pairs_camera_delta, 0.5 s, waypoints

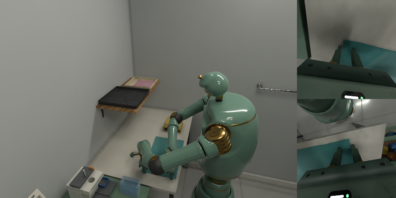R 156 511 1228, 5 89 45, -30 44 -85, 29. L -21 492 1282, 4 89 45, 30 -44 84, 29. Base. Camera 1010, -3 -90 -43

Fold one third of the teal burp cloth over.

R: position x=+2 y=+0 z=+6 rotation rx=+0.0 ry=-0.2 rz=+0.1 grip=-12 | L: position x=+2 y=+1 z=+5 rotation rx=-0.1 ry=+0.5 rz=+0.1 grip=-10 | base forward=+0 left=+0 turn_left=+0.0
